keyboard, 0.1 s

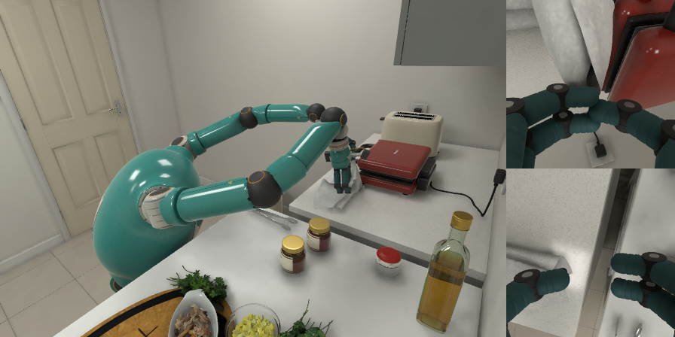R 270 460 796, 24 97 3, -41 13 -91, 32, tips 0 -25 130, 12 24 131, -12 24 131. L 364 462 1019, 62 77 -15, 57 -31 76, 0, tips 0 7 129, 12 -2 130, -12 1 129. Camera 614, -3 43 90, 100 7 0

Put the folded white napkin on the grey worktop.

R> d5 f1 s7 k1 q2 x1 L> d4 f12 s7 k1
